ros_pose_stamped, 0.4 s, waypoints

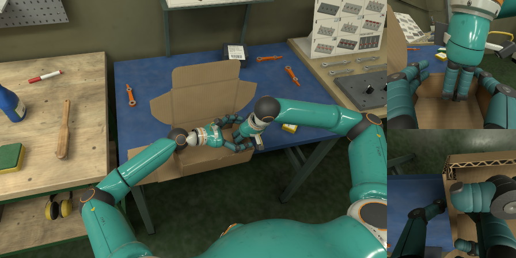R 492 -140 888, 25 1 -97, -3 100 0, 6, tips 0 -9 143, 12 15 145, -12 14 147. L 485 -124 947, 3 -99 -16, -99 -2 -10, 86, tips 0 52 145, 12 -51 147, -12 -52 146. Base. Camera 23 181 1608, 60 -17 -78, -23 -97 3
right_pose: {position: {x: 0.4917, y: -0.1401, z: 0.8877}, orientation: {x: -0.014, y: 0.992, z: 0.003, w: 0.126}}
right_gripper: {position: 0.0056}
right_thumb: {thumb_x: 0.0000, thumb_y: -0.0085, thumb_z: 0.1431}
right_index: {index_x: 0.0115, index_y: 0.0146, index_z: 0.1454}
right_middle: {middle_x: -0.0115, middle_y: 0.0139, middle_z: 0.1472}
left_pose: {position: {x: 0.4852, y: -0.1244, z: 0.9475}, orientation: {x: 0.522, y: -0.557, z: 0.487, w: 0.425}}
left_gripper: {position: 0.0858}
left_thumb: {thumb_x: 0.0000, thumb_y: 0.0516, thumb_z: 0.1452}
left_index: {index_x: 0.0115, index_y: -0.0507, index_z: 0.1469}
left_middle: {middle_x: -0.0115, middle_y: -0.0518, middle_z: 0.1464}
base: {forward: 0.0000, left: 0.0000, turn_left: 0.000}

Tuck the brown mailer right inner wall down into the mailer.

right_pose: {position: {x: 0.4937, y: -0.1391, z: 0.8916}, orientation: {x: -0.009, y: 0.992, z: 0.003, w: 0.125}}
right_gripper: {position: 0.0097}
right_thumb: {thumb_x: 0.0000, thumb_y: -0.0113, thumb_z: 0.1434}
right_index: {index_x: 0.0115, index_y: 0.0173, index_z: 0.1456}
right_middle: {middle_x: -0.0115, middle_y: 0.0168, middle_z: 0.1475}
left_pose: {position: {x: 0.4871, y: -0.1232, z: 0.9574}, orientation: {x: 0.526, y: -0.569, z: 0.480, w: 0.411}}
left_gripper: {position: 0.0760}
left_thumb: {thumb_x: 0.0000, thumb_y: 0.0471, thumb_z: 0.1452}
left_index: {index_x: 0.0115, index_y: -0.0456, index_z: 0.1464}
left_middle: {middle_x: -0.0115, middle_y: -0.0459, middle_z: 0.1464}
base: {forward: -0.0001, left: -0.0001, turn_left: 0.000}
